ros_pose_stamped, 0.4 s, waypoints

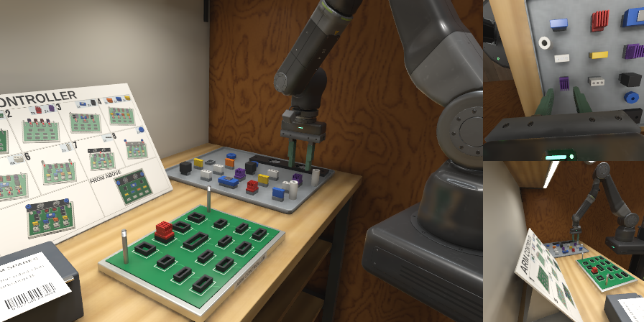R 492 -69 67, -1 0 -100, 94 33 0, 38. Base. Camera -105 638 375, 73 -61 -32, -63 -78 4
pose: {position: {x: 0.4924, y: -0.0694, z: 0.0665}, orientation: {x: -0.578, y: -0.816, z: -0.001, w: 0.003}}
gripper: {position: 0.0379}
base: {forward: 0.0000, left: 0.0000, turn_left: 0.000}

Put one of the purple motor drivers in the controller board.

pose: {position: {x: 0.4942, y: -0.0693, z: 0.0262}, orientation: {x: -0.572, y: -0.820, z: -0.002, w: 0.001}}
base: {forward: 0.0000, left: 0.0001, turn_left: 0.000}
